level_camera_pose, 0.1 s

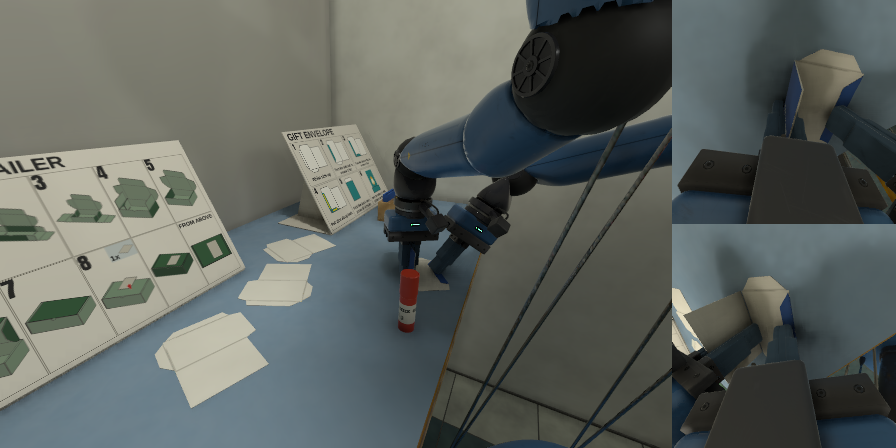R 204 306 558, -57 82 -3, 82 57 5, 0. L 139 308 547, -1 100 0, 100 1 5, 4. Base. Camera 321, -1 35 94, 100 2 0
R551576390443582497582557505000 L535577387499600500600501505004 B500500500

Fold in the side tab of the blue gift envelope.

R551581390445584498583555505001 L535578387500600499600500505000
